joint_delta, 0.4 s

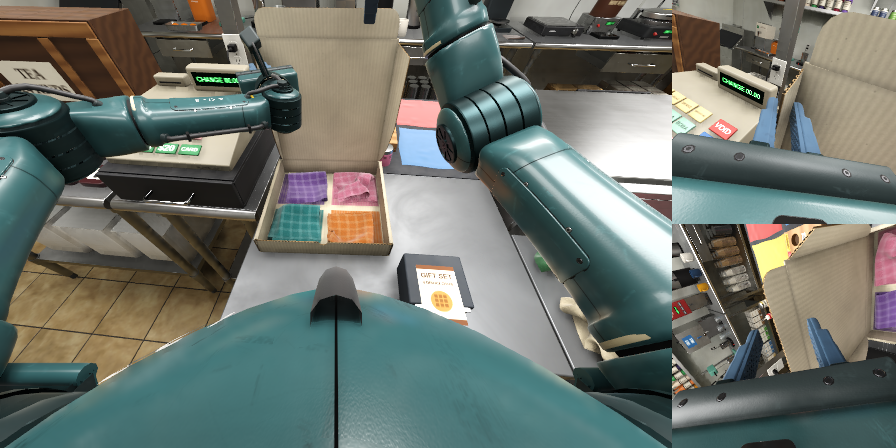R joints 88 -9 -23 59 6 -104 -62, 662 -62 433, 70 -6 -71, -70 7 -71, 54. L joints 91 25 -98 87 0 -85 -83, 689 173 313, 92 39 0, 39 -92 0, 16. Torso joints 436. Base. Head 0 52. Camera 104 0 496, 62 0 -79, 0 -100 0

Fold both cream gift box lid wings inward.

R499500499501500500501500 L511603484586468667513517 B500500500 E499500
